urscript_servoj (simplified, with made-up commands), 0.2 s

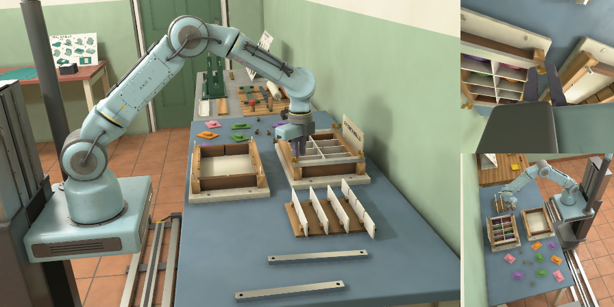R joints -10 42 -5 83 -13 64 46, 646 73 121, 1 0 -100, -86 -50 -1, 15. Torso joints 531. Base. Camera 409 -1046 603, 3 92 -39, 100 -6 -7
servoj([-0.1792, 0.7400, -0.0925, 1.4415, -0.2267, 1.1174, 0.8057])
rq_move(202)
set_torso([0.531])
set_base([0.000, 0.000, 0.0000])

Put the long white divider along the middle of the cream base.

servoj([-0.1287, 0.8196, -0.1360, 1.2845, -0.2208, 1.2164, 0.8416])
